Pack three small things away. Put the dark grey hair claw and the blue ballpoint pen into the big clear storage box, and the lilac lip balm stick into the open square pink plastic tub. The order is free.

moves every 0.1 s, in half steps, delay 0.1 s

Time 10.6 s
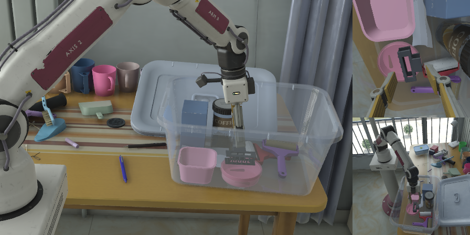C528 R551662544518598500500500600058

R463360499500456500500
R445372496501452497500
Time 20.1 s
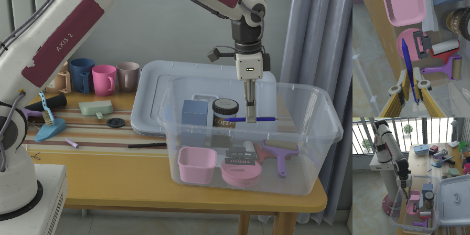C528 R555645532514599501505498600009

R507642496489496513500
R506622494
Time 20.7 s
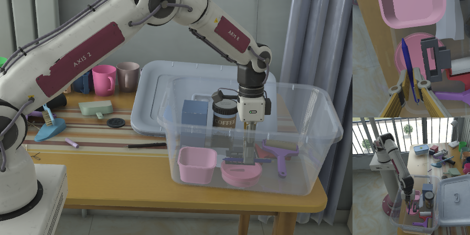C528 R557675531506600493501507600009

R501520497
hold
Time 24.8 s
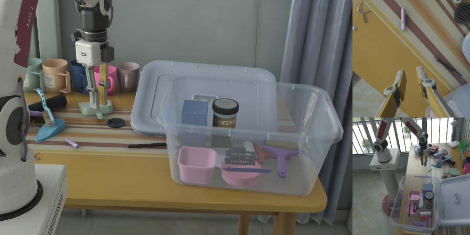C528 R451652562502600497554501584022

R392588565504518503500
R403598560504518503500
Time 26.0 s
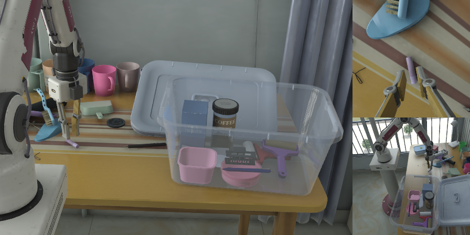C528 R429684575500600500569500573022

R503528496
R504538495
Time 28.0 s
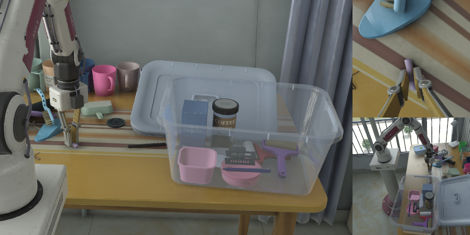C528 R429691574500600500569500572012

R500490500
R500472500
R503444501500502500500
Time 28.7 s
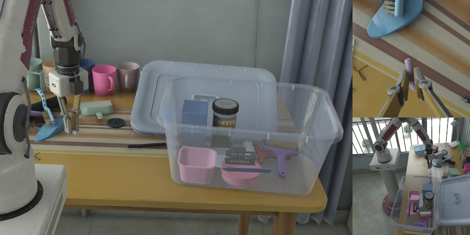C528 R430677574500600501573500568012

R589400463500530500500
R601406459500530500500
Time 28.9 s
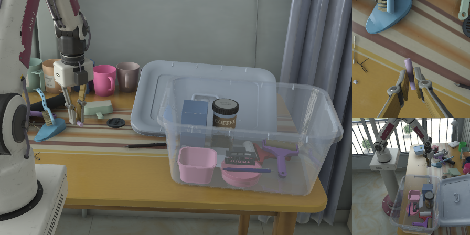C528 R436669572500600502578499562012

R605410454500530500500
R607412454502530499500
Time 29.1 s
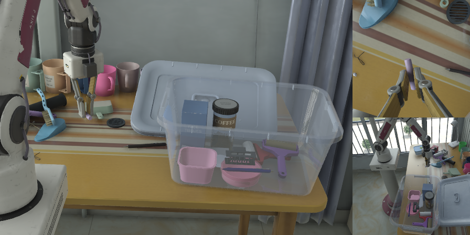C528 R444661568500600502583499555012

R607412454502532499500
R608414455502532499500
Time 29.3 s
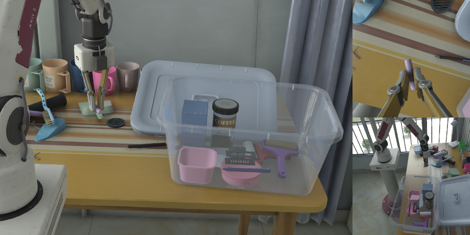C528 R453654565500600503588499548012

R608414455500532500500
R609418454500530500500
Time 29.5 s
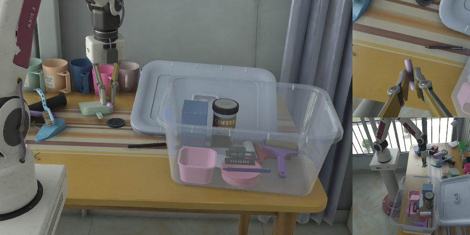C528 R459649562500600503591499542012

R613424452500530500500
R619434451502530499500
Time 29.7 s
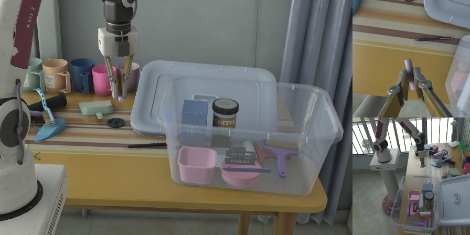C528 R470641558500600504595499532012

R624446448503530501500
R628458447504532498500
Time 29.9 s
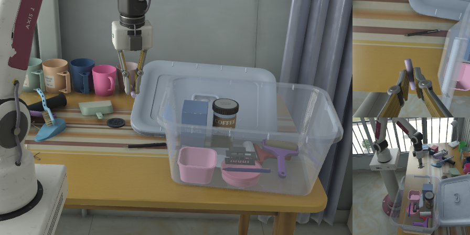C528 R479635554500600505597499524012

R630470446505532497500
R632482445505532497500
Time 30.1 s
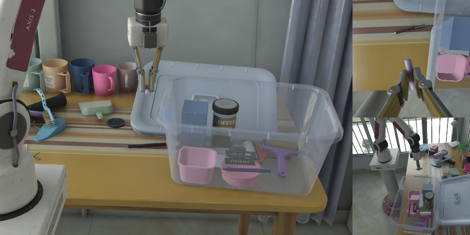C528 R490632549500600506599499515012

R634492445505530497500
R632498446504530495500
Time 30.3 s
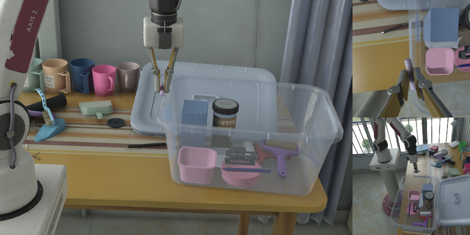C528 R500630545501600507600499507012

R626500448504528495500
R609500454504526495500
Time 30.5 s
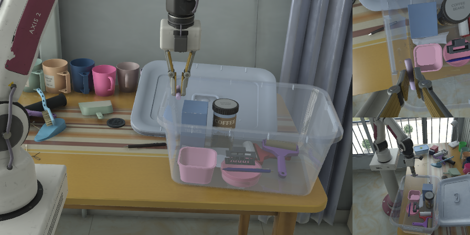C528 R511630541502600509600498498012

R586500465504520495500
R557500476503514496500
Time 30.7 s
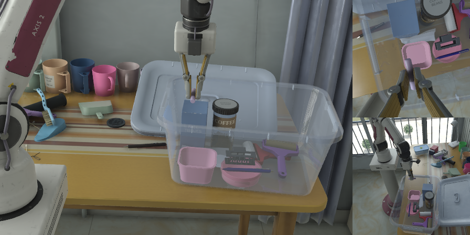C528 R520630537503599510600498491012

R531502486
hold
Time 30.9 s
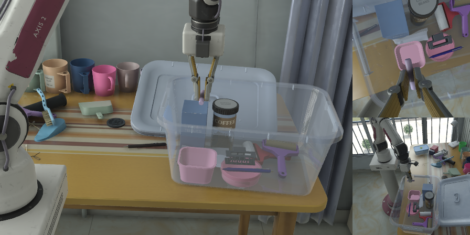C528 R524630535505599511599497487012

hold
hold
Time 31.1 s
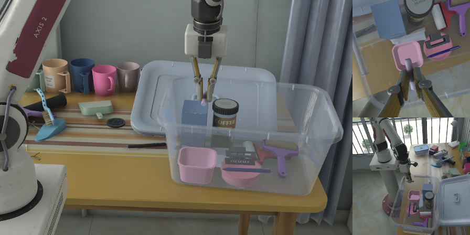C528 R525630535505599510599496487012

hold
R499518503
R497538504497500499500
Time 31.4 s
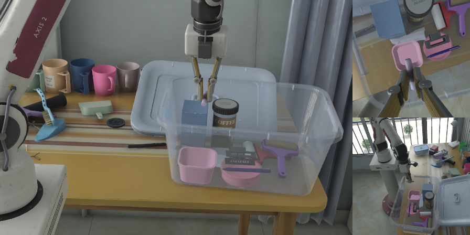C528 R525630535505599510599496487012

R494572506496500500500
R492598507496500500500
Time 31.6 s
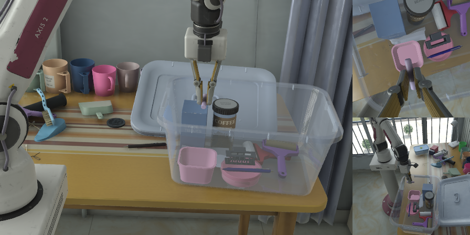C528 R525634535505599510599496487012

R491624509493500499500
R493636508493500499500
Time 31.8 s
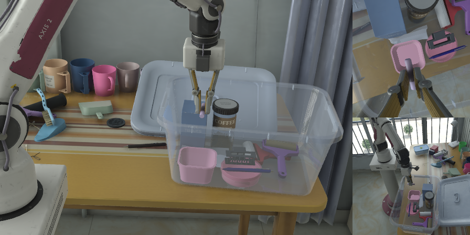C528 R524642536505600508599496487012

R496642509
R498642508
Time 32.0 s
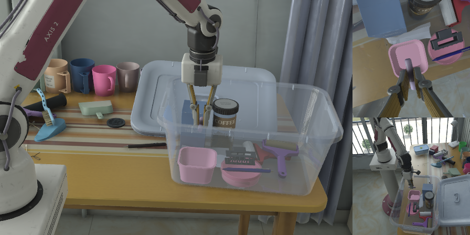C528 R524653536505600506599496487012

R500640509
R503632505500500500500
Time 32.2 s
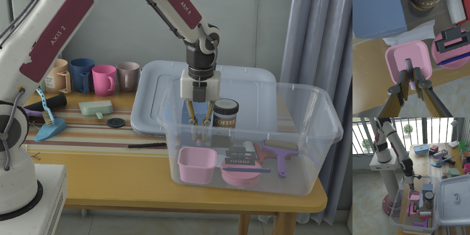C528 R524664537505600505599496487012

R503614505
R505592504
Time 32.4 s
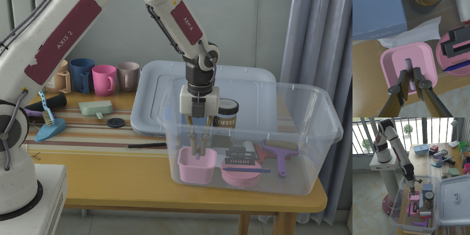C528 R524675538505600505599496487012

R505570504
R504554503
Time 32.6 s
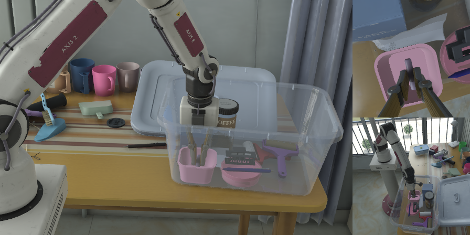C528 R524682538505600505599496487012

R501536502
hold
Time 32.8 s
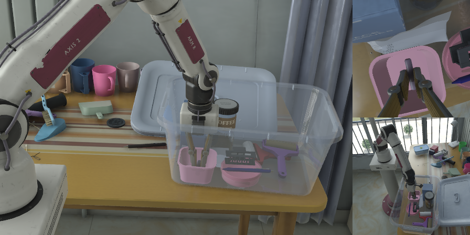C528 R524687538505600505599496487012

hold
hold
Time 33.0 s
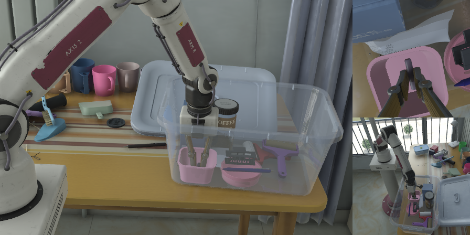C528 R524688538505600505599496487012

hold
R500500500500500500512
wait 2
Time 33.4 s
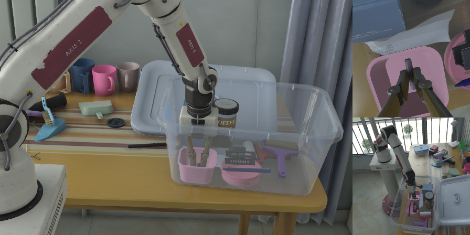C528 R524688538505600505599496487012

hold
hold
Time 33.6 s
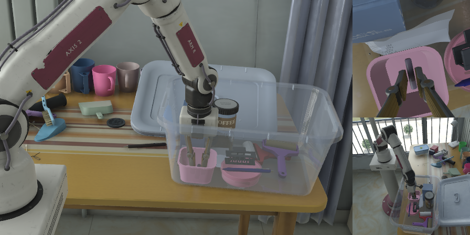C528 R524688538505600505599496487024

hold
R500496500
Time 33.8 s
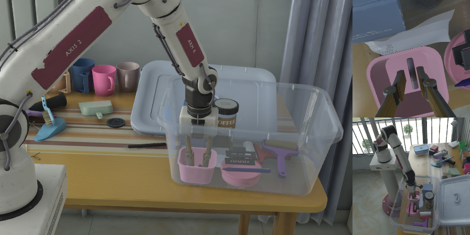C528 R524688538505600505599496487024

R499482498
R499462498
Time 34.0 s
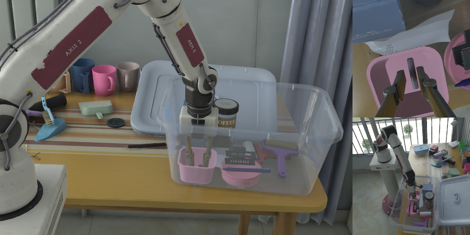C528 R524688538505600505599496487024

R498432496
R495404496
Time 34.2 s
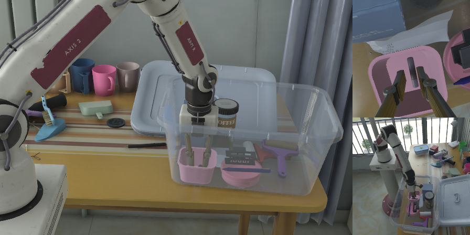C528 R524686538505600505599496487024

R494382494
R493370492
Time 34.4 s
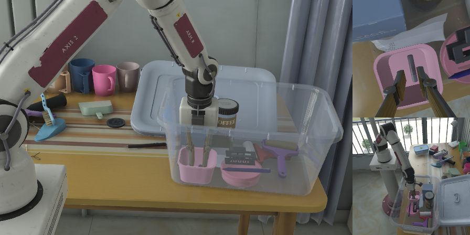C528 R524679538505600505599496487024

R493362492
R493360492
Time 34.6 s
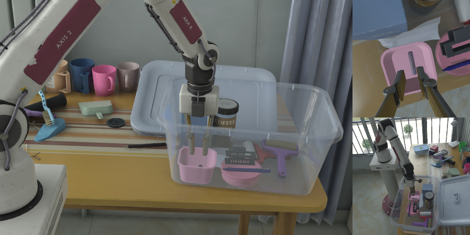C528 R524669537505600505599495487024

R493358495
R492360493
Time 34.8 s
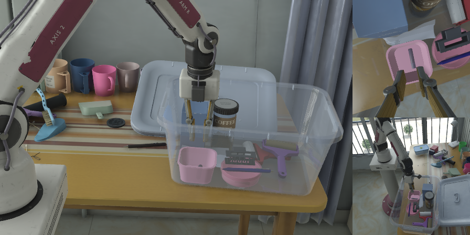C528 R523658537505600506599495487024

R493368495501500497500
R494378494503500496500
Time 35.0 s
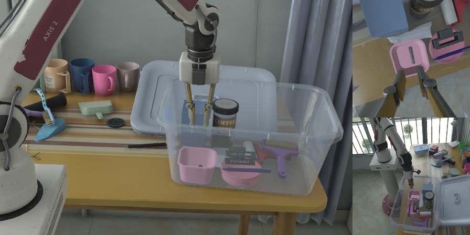C528 R522647536505600506599495487024

R495400496504500495500
R498426496504500495500
